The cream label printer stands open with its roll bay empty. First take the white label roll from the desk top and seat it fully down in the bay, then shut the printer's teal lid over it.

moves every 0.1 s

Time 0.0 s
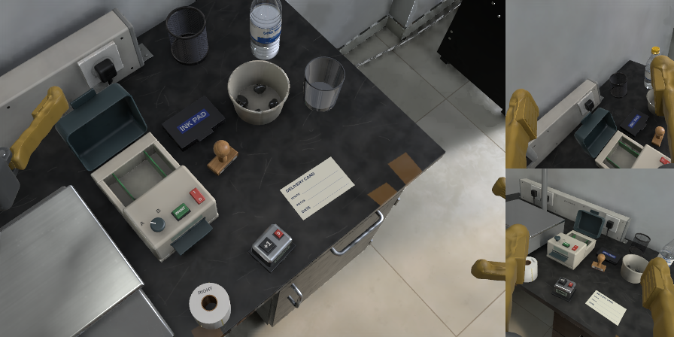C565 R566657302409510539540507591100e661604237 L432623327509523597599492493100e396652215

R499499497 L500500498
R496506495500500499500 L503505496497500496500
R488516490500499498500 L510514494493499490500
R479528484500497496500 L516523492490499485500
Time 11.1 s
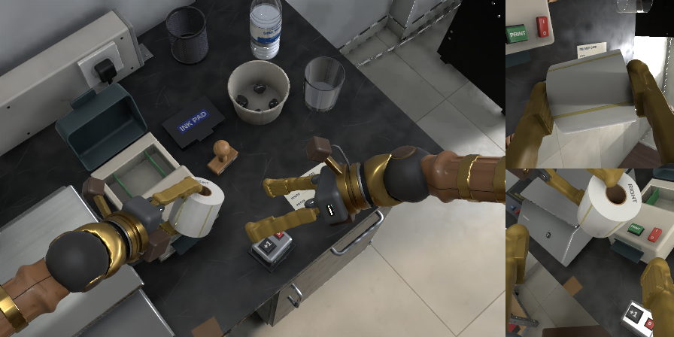C565 R500687318411544494522556580100e595613282 L470696325546568558539426555063e396640234

L473497526498498523500
R502498498 L472498526498498523500
L473499526497498523500
L474500526497497523500
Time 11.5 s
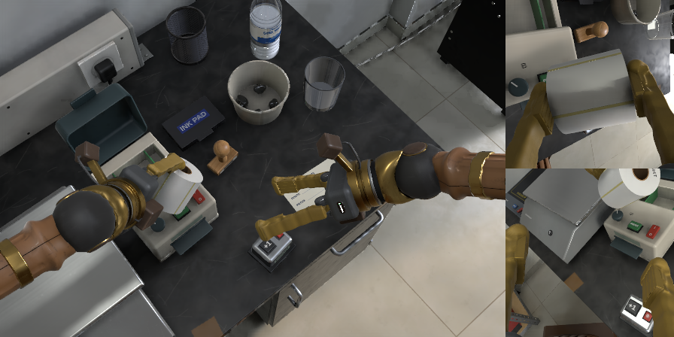C565 R502686318411544493522556580100e596612282 L461696335525579557556441558063e400630245

L474502525497497524500
L474505525498498524500
L474509524498498524500
L475512523497498523500
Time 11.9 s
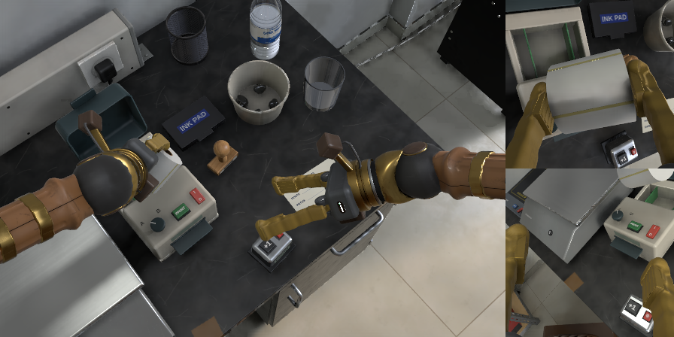C565 R502686318411544493522556580100e596612282 L453698344501584554568459561063e407620257

L477516521497498523500
L479520518497498523500
L482525514498498523500
L485529510498498524500
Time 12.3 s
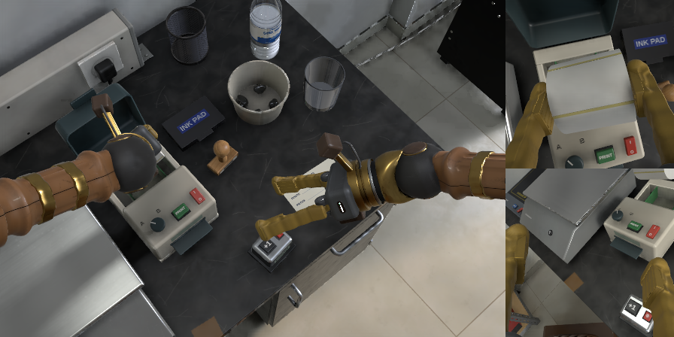C565 R502686318411544493522556580100e596612282 L446704352478583551575481564063e418616270

L489533506498498522500
L493537502498498518500
L496539499499499512500
L498538497
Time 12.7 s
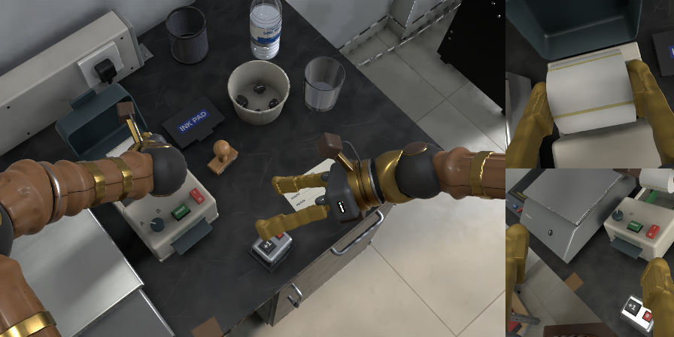C565 R502686318411544493522556580100e596612282 L443716354459577549575499566063e429620282

L499530496
L499517497
L499506497
hold
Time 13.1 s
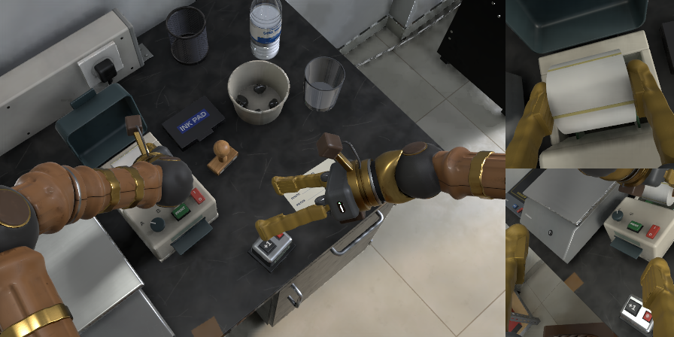C565 R502686318411544493522556580100e596612282 L443724354458576549576500565063e432626285

hold
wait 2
L500499498
L501501498
L502503498
